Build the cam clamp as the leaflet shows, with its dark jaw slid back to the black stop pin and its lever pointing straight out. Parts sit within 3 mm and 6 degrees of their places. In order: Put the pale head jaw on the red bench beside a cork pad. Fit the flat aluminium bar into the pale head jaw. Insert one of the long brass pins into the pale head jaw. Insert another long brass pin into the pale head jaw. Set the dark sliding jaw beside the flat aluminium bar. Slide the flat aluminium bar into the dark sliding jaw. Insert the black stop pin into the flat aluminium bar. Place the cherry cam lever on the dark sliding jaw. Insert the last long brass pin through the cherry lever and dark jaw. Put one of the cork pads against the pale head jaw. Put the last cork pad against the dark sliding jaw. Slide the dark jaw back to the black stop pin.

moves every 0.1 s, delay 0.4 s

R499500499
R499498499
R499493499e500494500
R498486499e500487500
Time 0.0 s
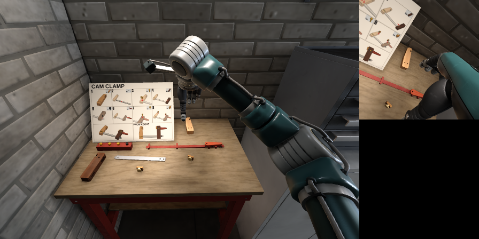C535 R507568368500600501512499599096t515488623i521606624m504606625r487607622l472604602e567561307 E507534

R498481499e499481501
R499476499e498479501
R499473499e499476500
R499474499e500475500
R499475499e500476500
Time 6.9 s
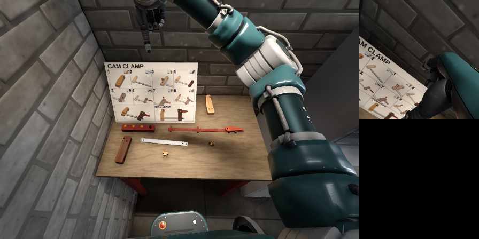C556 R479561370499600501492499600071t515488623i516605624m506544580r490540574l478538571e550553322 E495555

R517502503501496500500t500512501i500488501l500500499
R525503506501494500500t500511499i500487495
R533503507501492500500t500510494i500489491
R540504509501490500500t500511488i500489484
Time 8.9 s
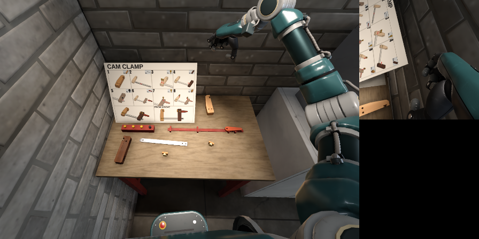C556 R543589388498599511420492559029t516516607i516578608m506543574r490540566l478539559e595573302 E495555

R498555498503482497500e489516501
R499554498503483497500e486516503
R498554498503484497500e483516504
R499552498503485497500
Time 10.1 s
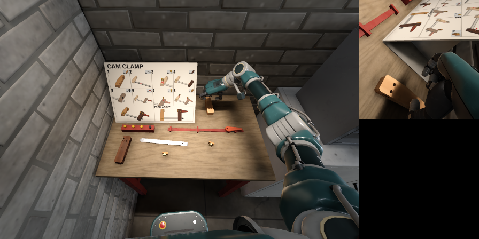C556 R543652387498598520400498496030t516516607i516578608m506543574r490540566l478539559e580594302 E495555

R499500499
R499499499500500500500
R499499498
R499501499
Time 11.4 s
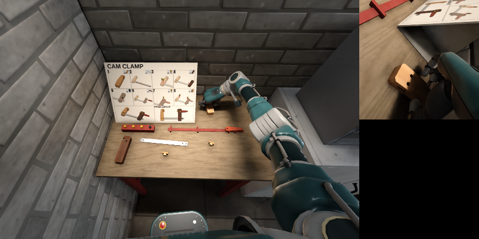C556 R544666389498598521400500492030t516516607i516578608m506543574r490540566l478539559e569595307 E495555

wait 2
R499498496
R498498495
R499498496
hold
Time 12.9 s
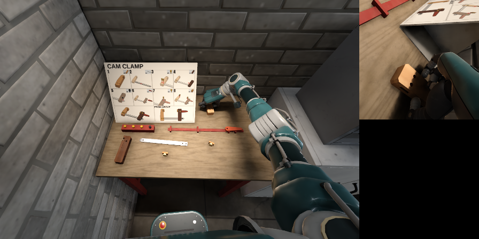C556 R544667388498598521400500492025t516519606i516574608m506543574r490540566l478539559e569596306 E495555

Rt500504499i501495498m500500498r500500498l501500499
Rt501509498i502491496m500500497r500500497l501500497
Rt501511497i502490496m500500497
R499496498t501512496i502488495m500500497r500500497l501500497
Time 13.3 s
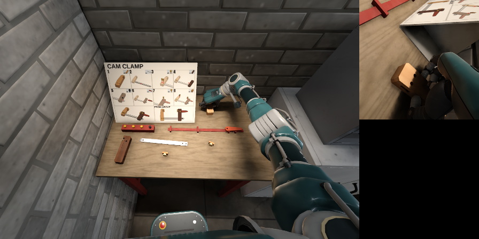C556 R544667388498598521400500492020t517521607i517569608m506543574r490540566l478539559e569596306 E495555

R499492498t501512496m500500497r500500497
R499486497m500500497l500500498
R498483495i502487495m501500497r500500497l500500498
R499481489
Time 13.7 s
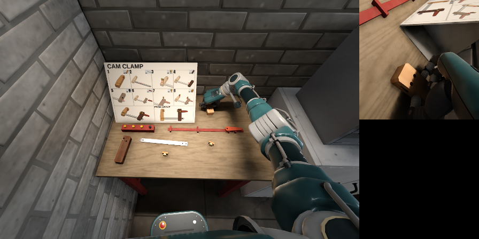C556 R544667388498598521400500492019t517522607i518569607m506544571r490540563l479539557e569596306 E495555

R498481479m500500497r500501497l500501498e530503482
R498483468
R497489457
R496494451500499501500m500501498r500501499l500501499
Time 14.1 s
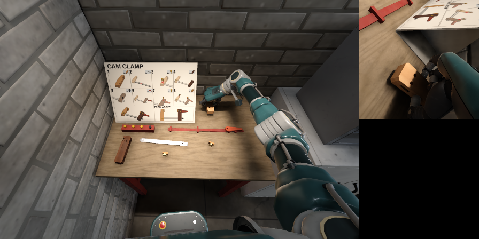C556 R543662387498598521400500492019t517523607i518569608m506544567r490540560l479539554e573596304 E495555

R496497447
R495498445499498500500
R494499445499498500500r499501499l500501499e530495466
R490499446e527492469
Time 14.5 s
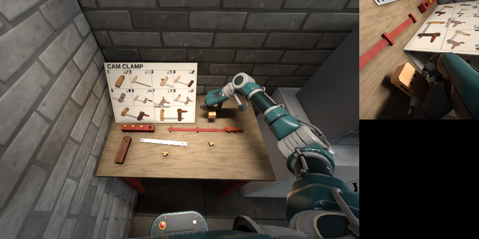C556 R543656373499598521400500492019t517523607i518569608m506544564r490541557l479540552e588598294 E495555

R484500447500498501500
R477500449
R471500453500498500500
R466499457499498500500
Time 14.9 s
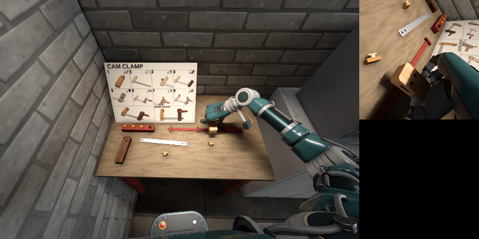C556 R541656351498598521401500489019t517523607i518569608m506545563r490542556l478542551e602599278 E495555

R461499461499498500500
R459500464
R459500466500499500500
R462501469500499500500
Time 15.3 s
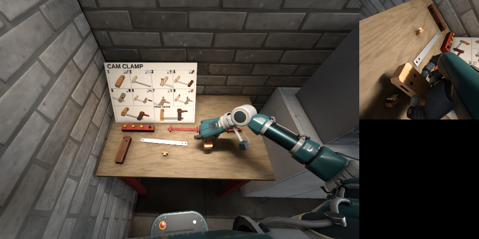C555 R531656331497598521401500487019t518523607i518569608m506545563r490542556l478542551e609597269 E495555

R466504472
R472508477500499500500
R479513482
R486514488
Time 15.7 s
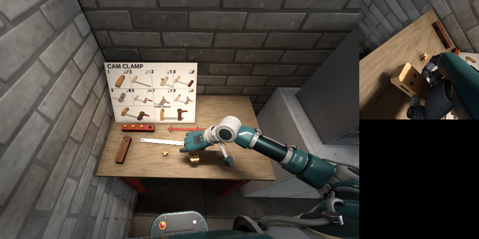C555 R515656316497598520401500485019t518523607i518569608m506545563r490542556l478542551e607602267 E495555

R492514493
R496510496
R499505499
hold
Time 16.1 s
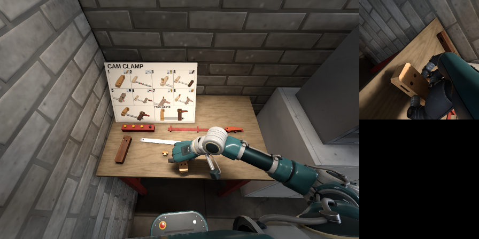C555 R504660308497598520401500484019t518523607i518569608m506545563r490542556l478542551e601609267 E495555

hold
R499499499
hold
hold
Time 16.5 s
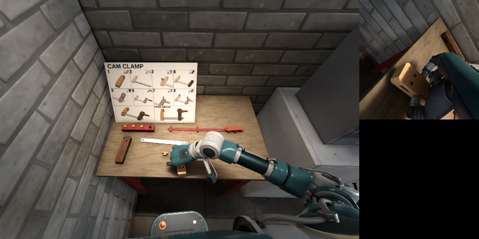C555 R503664307497598520401500484019t518523607i518569608m506545563r490542556l478542551e599611266 E495555

R499500500
hold
R499500500
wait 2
R499502500502499500500
R500505501503498500500
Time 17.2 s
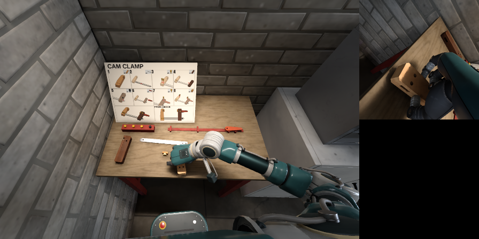C555 R503664307497598520401500484019t518523607i518569608m506545563r490542556l478542551e599611266 E495555

R500507500
R500506500501499500500
R499504499
R499503499
hold
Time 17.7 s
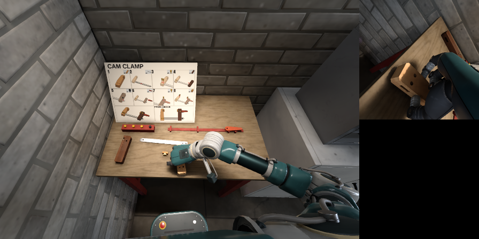C555 R503665308496597522402500483019t518523607i518569608m506545563r490542556l478542551e599611266 E495555

hold
hold
hold
Rt500506498i501493498
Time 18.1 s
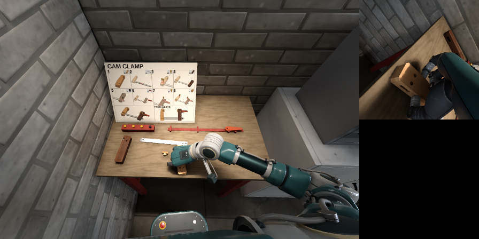C555 R503667308496597523402500482019t518523607i518569608m506545563r490542556l478542551e599611266 E495555

Rt500500499i500499500
Rt500499500i500501500
Rt500498500i500502500
Rt500497500i500502500
Rt500497500i500503500
Rt499494501i499507500m500499504r500499504l501498502
Rt499496500i499506499m500499507l500499502
Rt499498500m500498507r501497504l501498505
Rm500500506r500499505l500499504
R499497499i499500500m500500504
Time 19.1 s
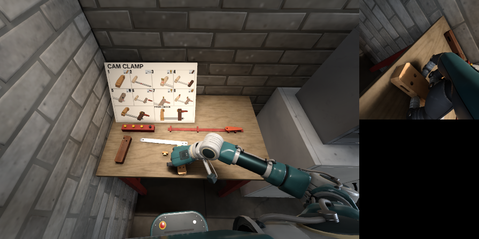C555 R503667308496597523402500482024t517519607i518572608m506545563r490542556l478542551e599611266 E495555

R499491499m500501503r500501503l500500502
R498485501r500500502
R496482503r500500502l501500502
R492482510500494498500
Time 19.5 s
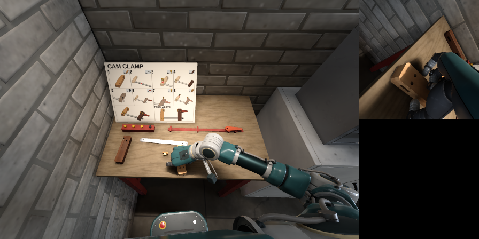C555 R503667308496597523402500482030t516516607i517578607m506543571r490539562l478540556e599611266 E495555

R486484517500483497500
R483489523499474495500l500500501
R483493523498468494500
R484496521496465494500
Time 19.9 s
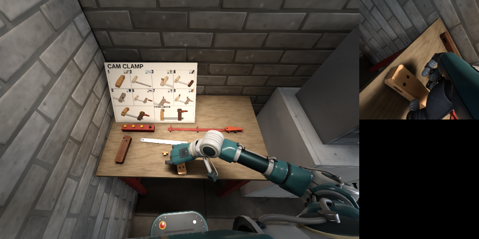C555 R503662309496597523402500482030t516516607i516578607m506544574r490540565l478540558e599610267 E495555

R484497519495464495500
R484498519495465495500
R485499519495465495500
R484500520494466494500
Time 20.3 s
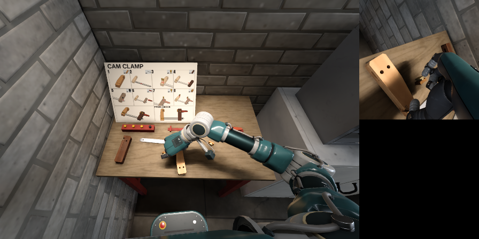C555 R497657317495598520413506451030t516516607i516578607m506544574r490540566l479539559e589609283 E495555

R484501521494467495500
R485503518495473496500
R490506512496480497500
R495507506498488497500
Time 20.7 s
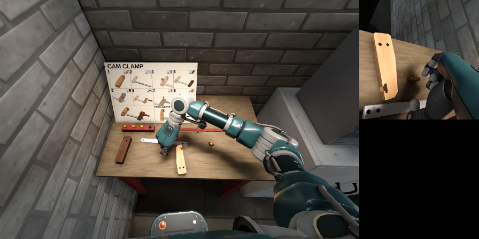C556 R491657325495599510449506414030t516516607i516578607m506544574r490540566l479539559e570605300 E495555

hold
hold
R500499499500500500500
R499500499
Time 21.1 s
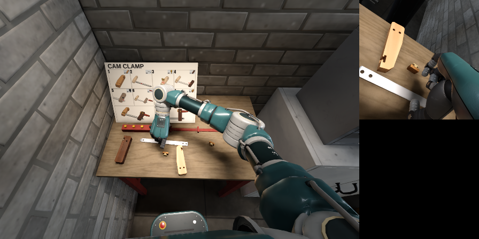C556 R486658332498600500487500401030t516516607i516578607m506544574r490540566l479539559e549600309 E495555

hold
hold
hold
hold
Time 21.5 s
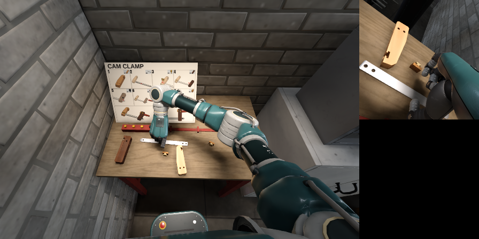C556 R486659333500600500491500400030t516516607i516578607m506544574r490540566l479539559e546599309 E495555

R500500498
hold
hold
R499500499
hold
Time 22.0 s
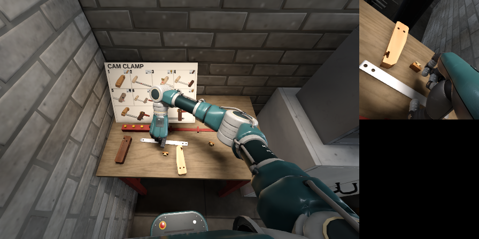C556 R485660333500600500491500400030t516516607i516578607m506544574r490540566l479539559e545599309 E495555

R499500499t500502499i501497500
R499502499t500504499i501495500
R499504499500501500500t500505499
R500508499t500505500i500495500
R500512499i500496500
R500517498
R499519499501500500500t500502500
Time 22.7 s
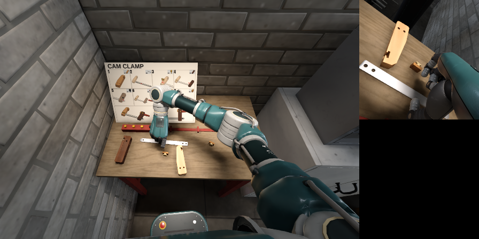C556 R485660333500600500491500400027t516517606i517575607m506544574r490540566l479539559e545599309 E495555

R499517499i500499500
R499514499t500499500i500499500
Rt501502499i501496499m500500499r500501499l500500499
R500503499t501500500i500499500m500500501r500501500l500499500
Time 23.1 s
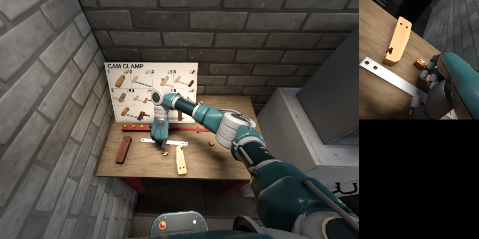C556 R486665333500600499490499400019t516522606i517570607m506544574r490540566l479539559e544601308 E495555

Rt500503500i500498500m500500499r500500499l501500499
Rt500504500i500497500m500500497r500500497l501500497
hold
Rt501506499i501496499m500500497r500500497
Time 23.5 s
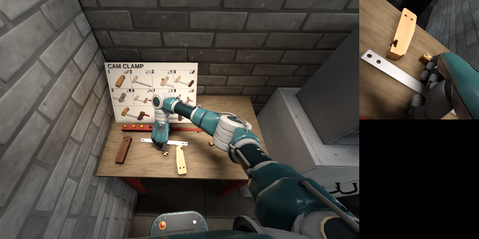C556 R485670333500600500490500400018t517523606i517568607m506544574r490540566l478539559e542602307 E495555

Rt501505499i501496499m500500497r500500497l501501498
Rt501505499i501496499m500500497l501501498
Ri500497500m500500497r500500497l500500498
Rt501503500i500496500m500500497l500500498
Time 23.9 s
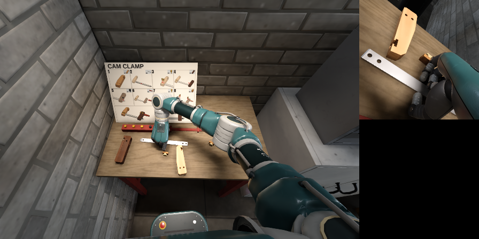C556 R485671333500600500490500400012t517527605i518565606m506544571r490540563l479539556e542602307 E495555

Rt500504500m500500497r500501497l500500498
Rt501504499i501495499l501499500
hold
hold
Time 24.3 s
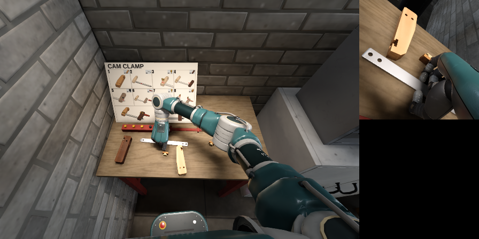C556 R485671333500600500490500400008t517531605i518563606m506544567r490540560l479540554e542602307 E495555

Rl501499501
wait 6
R500497498
R500492498
R500487499
R500484499l500500501
R501482498
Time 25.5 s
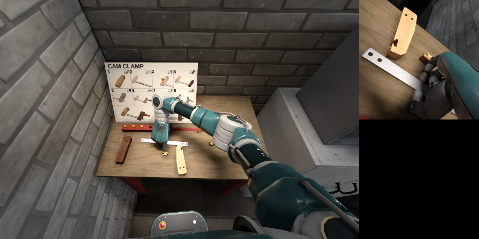C556 R485671333500600500490500400007t518531605i518563606m506544565r490541558l480538554e542602307 E495555

R505480496500502500500
R512480493500508500500
R519482489500516500500e538501495
R523488488500525500500
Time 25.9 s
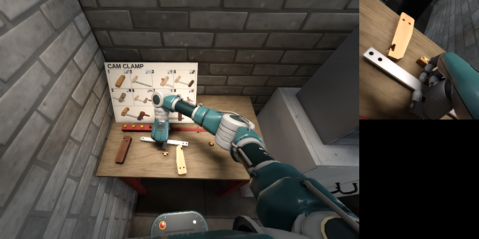C556 R486666333500600500490500400007t518531606i518563607m506544565r490541558l479538554e544601308 E495555

R523492488499531500500
R521496488499534500500
R518497489500535500500
R517499490500535499500
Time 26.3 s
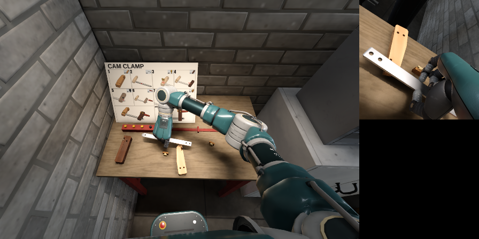C556 R491658330500600501479501402007t518531606i518563607m506544565r490541557l479538554e555601307 E495555

R517499490500535499500
R517500490500535500500
R517500491500535500500
R516500491500534500500
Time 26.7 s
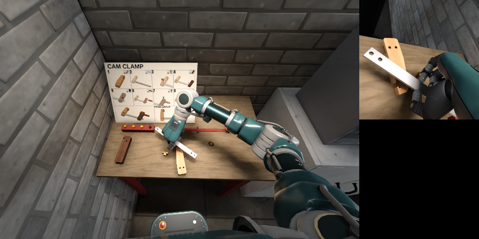C556 R499656326500600500436500423007t518531606i518563607m506544565r490541557l479538554e575605298 E495555

R515500491500534500500
R515500491500535500500
R516500491500535500500
R516500491500535500500
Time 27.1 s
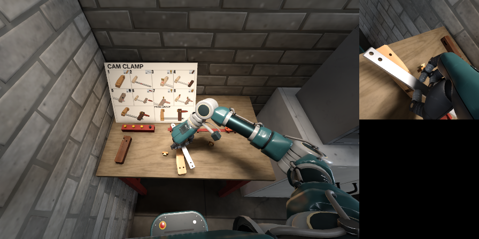C556 R507656322501600500407501464007t518531606i518563607m506544565r490541557l479538554e591606285 E495555

R516500490500535500500
R516500490500535499500
R516500490500535499500
R517500490500535499500
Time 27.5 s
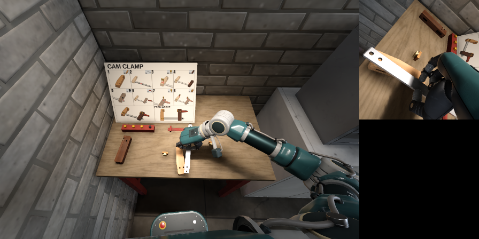C555 R513656319500600500401500513007t518531606i518563607m506544565r490541557l479538554e603604271 E495555

R518501490500535499500
R520502489500535499500
R521504489501535499500
R523507487500533499500
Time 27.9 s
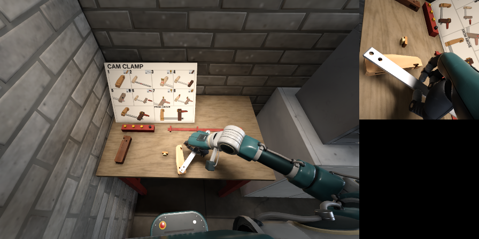C555 R520656316500600500419500559007t518531606i518563607m506544565r490541557l479538554e609603258 E495555

R524510486500528499500
R521514488500517499500
R517518490
R511518494
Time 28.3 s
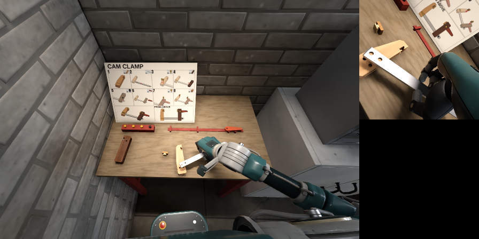C555 R529657312500600500458500591007t518531606i518563607m506544565r490541557l479538554e609607244 E495555

R504515497
R500511499500500499500
R499507499e500500501
R499504499
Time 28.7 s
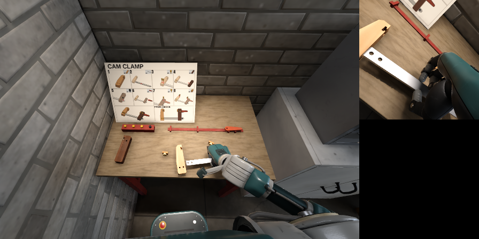C555 R538662308500600500483500599007t518531606i518563607m506544565r490541557l479538554e609607234 E495555

hold
hold
hold
R497500500500499501500
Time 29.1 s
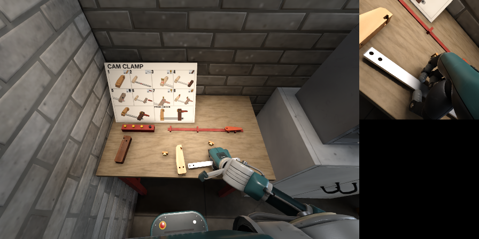C555 R539667307501600500483500599007t518531606i518563607m506544565r490541557l479538554e609607233 E495555

R495500500501498501500
R494500500501497501500
R494500499501497502500
R496500500
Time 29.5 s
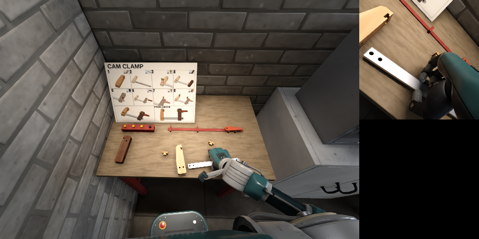C555 R539668307501600500483500598007t518531606i518563607m506544565r490541557l479538554e609607233 E495555

hold
hold
R499500499
hold
